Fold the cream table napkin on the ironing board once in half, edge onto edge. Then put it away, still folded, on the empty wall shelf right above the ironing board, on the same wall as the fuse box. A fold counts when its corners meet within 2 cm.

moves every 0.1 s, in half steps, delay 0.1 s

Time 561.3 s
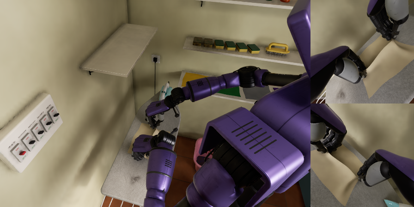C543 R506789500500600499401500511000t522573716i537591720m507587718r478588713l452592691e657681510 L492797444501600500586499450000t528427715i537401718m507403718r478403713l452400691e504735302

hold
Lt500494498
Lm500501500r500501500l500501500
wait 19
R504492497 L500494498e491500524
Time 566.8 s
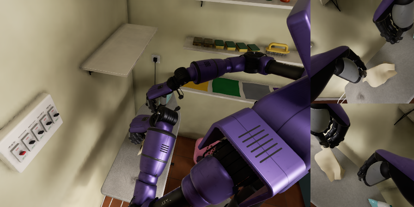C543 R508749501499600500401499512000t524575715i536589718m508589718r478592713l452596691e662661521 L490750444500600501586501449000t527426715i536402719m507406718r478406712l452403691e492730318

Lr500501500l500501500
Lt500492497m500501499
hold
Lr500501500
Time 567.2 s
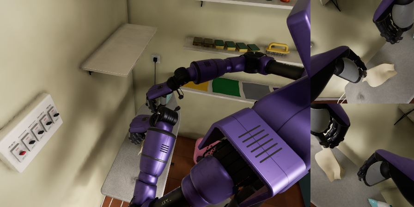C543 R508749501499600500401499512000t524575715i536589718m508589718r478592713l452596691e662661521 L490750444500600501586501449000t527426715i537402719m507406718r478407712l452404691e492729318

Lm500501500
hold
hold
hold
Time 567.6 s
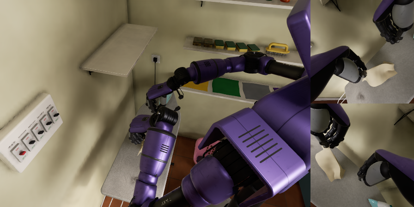C543 R508749501499600500401499512000t524575715i536589718m508589718r478592713l452596691e662661521 L490750444500600501586501449000t527426715i537402719m507407718r478408712l452404691e492729318

hold
hold
hold
hold
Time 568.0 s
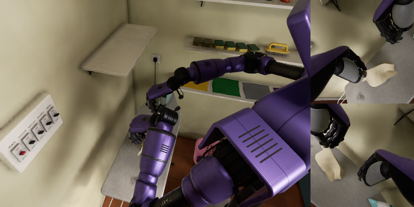C543 R508749501499600500401499512000t524575715i536589718m508589718r478592713l452596691e662661521 L490750444500600501586501449000t527426715i537402719m507407718r478408712l452404691e492729318

hold
hold
hold
hold
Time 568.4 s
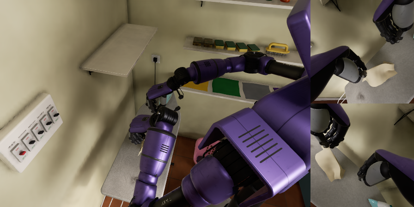C543 R508749501499600500401499512000t524575715i536589718m508589718r478592713l452596691e662661521 L490750444500600501586501449000t527426715i537402719m507407718r478408712l452404691e492729318

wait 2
R502506491498500500500t504503499i500499499m500502500r500504500l499504500
R502518487494502501500t503484502i500506499m499519503r500512500l499512501
R500532482490504502500t503474503i500525502m499529504r500529501l499527501
R500540478486506503500t502466503i501529502m500531502r501524500l501530500
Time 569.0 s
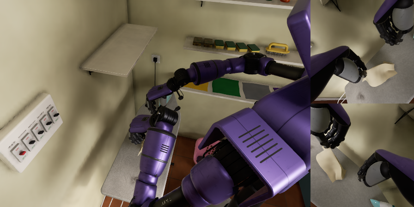C543 R508752499499600497401499513003t526568716i536593718m507601720r478600713l451604692e662662520 L490750444500600501586501449000t527426715i537402719m507407718r478408712l452404691e492729318

R498548472484506503500t500475501i500520500m500518498r501514499l499521499
R498550470484506503500i500515500m500510498r500510499l501510499
R499554467485506505500
R499554465483508506500m500502500
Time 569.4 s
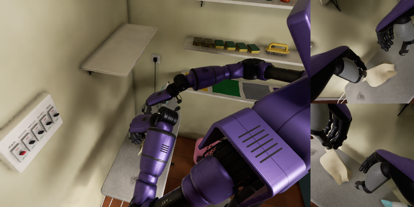C543 R507763493497599484401500516060t526538718i537622719m507626719r479624713l451631691e662671518 L490750444500600501586501449000t527426715i537402719m507407718r478408712l452404691e492730318

R498556468483508506500i500502500 L502498498
R498554470485508505500
R500556469485508505500
R499554467483508506500
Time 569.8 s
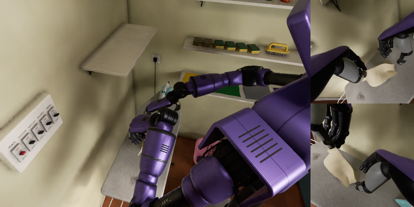C543 R505775485494596471402500521064t526537718i537626720m507627719r478627713l452631691e663681513 L490749444500600501586501449000t527426715i537402719m507407718r478408712l452404691e492729318

R500550471485508505500
R499544474487508507500
R500534480491506506500
R501524484495504503500
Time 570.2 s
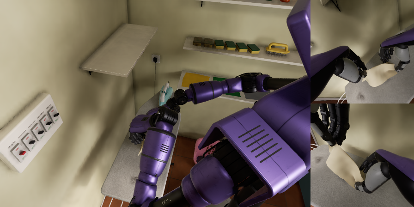C543 R504786479490591460403500525064t526537718i537626720m507627719r478627713l452631691e664691508 L490749444500600501586501449000t527426715i537402719m507407718r478408712l452404691e492729318

hold
R503500493
hold
hold
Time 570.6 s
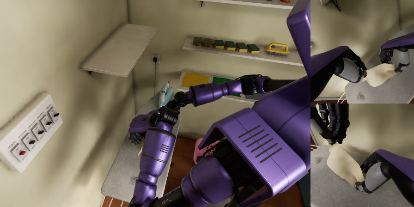C543 R504788478489590459404500526064t526537718i537626720m507627719r478627713l452631691e665694507 L490749444500600501586501449000t527426715i537402719m507407718r478408712l452404691e492729318

hold
hold
hold
R501496496
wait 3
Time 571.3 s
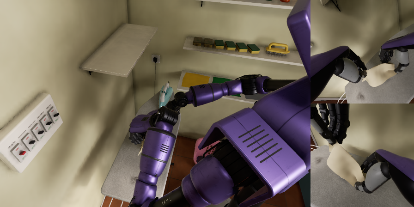C543 R504788477489591459404500526064t526537718i537626720m507627719r478627713l452631691e665694507 L490749444500600501586501449000t527426715i537402719m507407718r478408712l452404691e492729318

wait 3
Rt500503500i500496500m500498500r500498500l500498500
Rt500506500i500494500m500495500r500495500l500496500
Ri500494500
Rt500505500i500494500m500495500r500495500l500496500
Rt500504500i500494500m500495500r500495500l500495500
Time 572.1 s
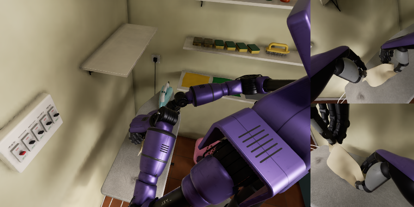C543 R504788477489591459404500526054t526542718i537621720m507623719r478623713l452628691e665694507 L490749444500600501586501449000t527426715i537402719m507407718r478408712l452404691e492729318

Rt500504500i500494500m500495500
Rt500504500i500494500m500495500r500496500l500495500
Rt500505500i500494500m500495500r500496500l500495500
Rt500505500i500494500m500495500r500496500l500495500
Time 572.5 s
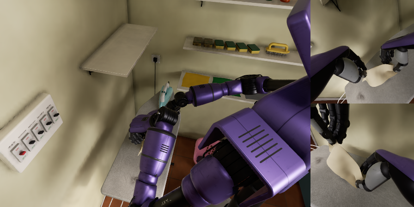C543 R504788477489591459404500526042t527546718i537614720m507617719r478618713l452623691e665694507 L490749444500600501586501449000t527426715i537402719m507407718r478408712l452404691e492729318

Rt500505500i500494500m500495500r500496500l500495500
Rt500505500i500494500m500495500r500496500l500494500
Rt499505500i500493500m500495500r500496500l500494500
Rt499505500i500493500m500495500r500496500l500494500
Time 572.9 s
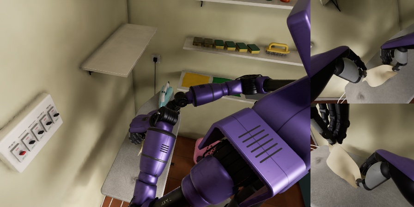C543 R504788477489591459404500526029t527553718i537606720m507610719r478613713l452616691e665694507 L490749444500600501586501449000t527426715i537402719m507407718r478408712l452404691e492729318

Rt500505500i500493500m500495500r500496500l500494500
Rt500505500i500493499m500495500r500496500l500494500
Rt500505500i500493499m500495500r500496500l500494500
Rt500505500i500494500m500495500r500496500l500494500
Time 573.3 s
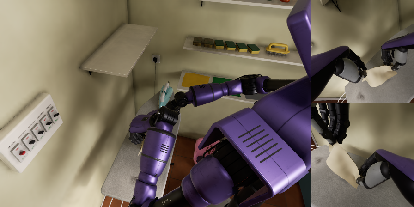C543 R504788477489591459404500526015t526559718i537597720m507604719r478607713l451608691e665694507 L490749444500600501586501449000t527426715i537402719m507407718r478408712l452404691e492729318

Rt500505500i500495500m500495500r500496500l500494500
Rt500505500i500495500m500495500r500496500l500494500
Rt500505500i500495500m500495500r500496500l501494500
Rt500506500m500495500r500496500l501494500
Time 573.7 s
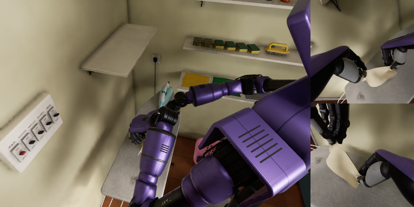C543 R504788477488591459404500526003t526565718i537591720m507598719r478602713l451600691e665694507 L490749444500600501586501449000t527426715i537402719m507407718r478408712l452404691e492729318

Rt500507499m500495500r500496500l500494500
Rt500508499m500495500r500495500
Rt500503499m500495500r500495500
Rt500509497i499494498m500499499r500491500
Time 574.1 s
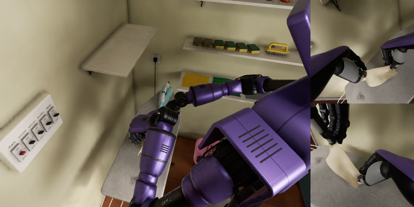C543 R504788477488591459404500526000t526567719i537591721m507591720r478597713l451593692e665694507 L490750444500600501586501449000t527426715i537402719m507407718r478408712l452404691e492729318

Rt501516495i499490497m500497498
Rt502522493i499488495m500497497
Ri499488496
hold
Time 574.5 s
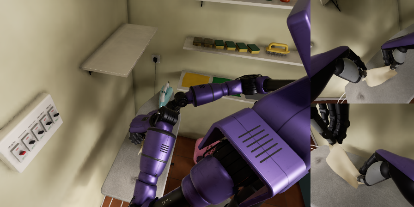C543 R504788477489591459404500526000t526568719i537591721m507590719r478588713l451592692e665694507 L490750444500600501586501449000t527426715i537402719m507407718r478408712l452404691e492729318

hold
hold
Rm501496499
hold
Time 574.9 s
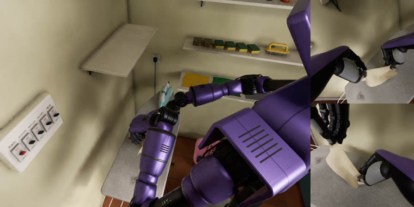C543 R504788477489591459404500526000t526568719i538591721m507590719r478588713l451592692e665694507 L490750444500600501586501449000t527426715i537402719m507407718r478408712l452404691e492729318

hold
hold
hold
hold
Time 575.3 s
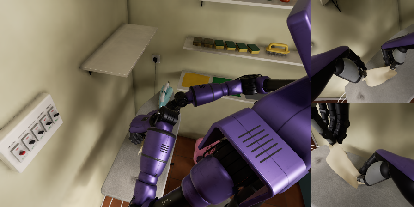C543 R504788477489591459404500526000t526568719i537591721m507590719r478588713l451592692e665694507 L490750444500600501586501449000t527426715i537402719m507407718r478408712l452404691e492729318

R504492501502500500500
R505486505504500499500
R504480511506498499500
R506474517508496498500
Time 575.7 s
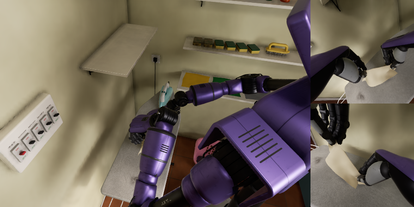C543 R504787479489591461404499526000t526568719i537591721m507590719r478588713l451592692e665693508 L490750444500600501586501449000t527426715i537402719m507407718r478408712l452404691e492729318

R507468523510496498500
R509464525511494496500e484480501
R510460527513494495500
R508456529513494495500
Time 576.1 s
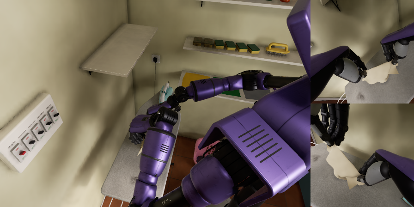C543 R505780485491594468403499523000t526568719i538591721m507590719r478588713l451592692e665688511 L490749444500600501586501449000t527426715i537402719m507407718r478408712l452404691e492729317

R507454525513494495500
R507454523513494495500
R506452517516492497500
R505450513515492495500
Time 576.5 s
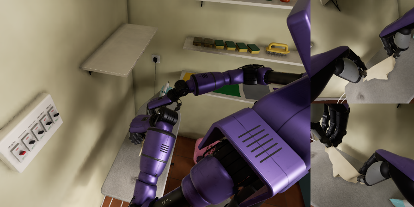C543 R507770492494597478402498519000t526568718i538591721m507590719r478588713l451592692e665680515 L490750444500600501586501449000t527426715i537402719m507407718r478408712l452404691e492729317

R504448511515492495500
R504448507515492495500
R503450505515494495500
R501452504513494495500
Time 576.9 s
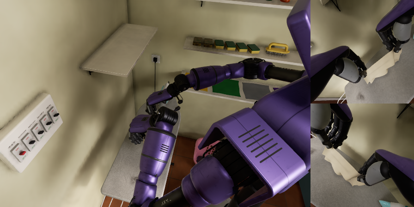C543 R507759495496599490401498514000t526568718i538591721m507590719r478588713l451592692e664670518 L490750444500600501586501449000t527426715i537402719m507407718r478408712l452404691e492729318

R502458502511494496500
R502464502509494496500
R502474502507496496500
R502482502
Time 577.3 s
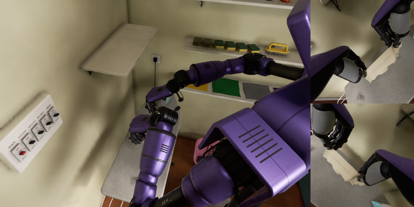C543 R507751496498600499401498511000t526569718i538591721m507591719r478588713l451592692e661663520 L490749444500600501586501449000t527426715i537402719m507407718r478408712l452404691e492729318

R504492501502498498500
hold
hold
hold
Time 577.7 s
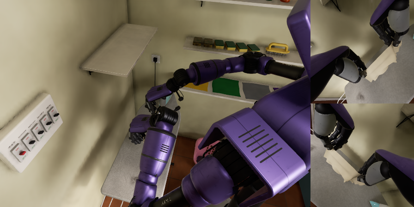C543 R507749496499600500400499510000t526569718i538591721m507591719r478588713l451592692e660660520 L490749444500600501586501449000t527426715i537402719m507407718r478408712l452404691e492729318

hold
hold
hold
hold
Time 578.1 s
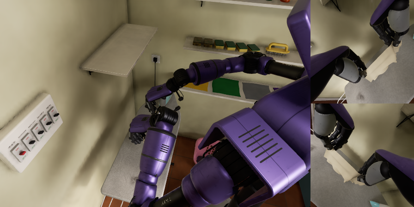C543 R507749496499600500400499510000t526569718i538591721m507591719r478588713l451592692e660660520 L490749444500600501586501449000t527426715i537402719m507407718r478408712l452404691e492729318

hold
hold
hold
hold
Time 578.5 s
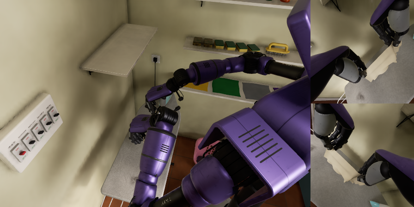C543 R507749496499600500400499510000t526569718i538591721m507591719r478588713l451592692e660660520 L490749444500600501586501449000t527426715i537402719m507407718r478408712l452404691e492729318

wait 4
R498500502502500500500 L495500497501500504500
R493500504504500499500 L489500498501500506500
R484502503506500499500 L484502499502500508500
R478502504508500500500 L480502502502502510500
R473504506512500500500 L475504505503502514500e486488503
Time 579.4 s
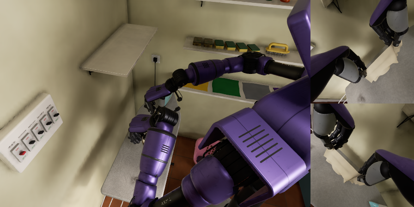C543 R505750497500600502400500510000t526569718i538591721m507591719r478588713l451592692e658660518 L488750445496600502586504449000t527426715i537402719m507407718r478408712l452404691e491729317

R467504509515500501500 L469504506505502515500
R460504506515500501500 L465504507506502517500
R458506506517500503500 L463506508508502519500
R458504506517498503500 L463506508508504519500
